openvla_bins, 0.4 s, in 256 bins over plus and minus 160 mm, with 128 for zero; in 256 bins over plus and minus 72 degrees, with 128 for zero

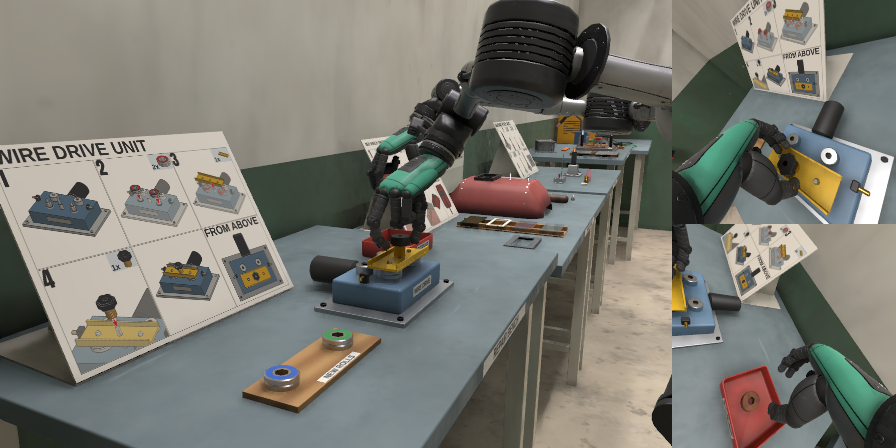R 125 -73 1228, 0 98 21, -98 4 -20, 46, tips 15 16 125, 24 78 126, 6 77 126, -10 41 66, -21 39 59. L 100 23 946, 0 98 22, 89 -10 45, 45, tips 15 -17 124, 24 -77 125, 6 -77 125, -10 -41 66, -21 -39 59. Base. Camera 319, 0 -98 -20

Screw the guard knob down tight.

128 128 128 128 128 128 124 128 128 128 128 128 128 128 128 128 128 128 128 128 128 128 129 128 128 128 74 117 118 128 128 128 128 128 128 128 128 128 128 128 128 128 128 128 128 128 128
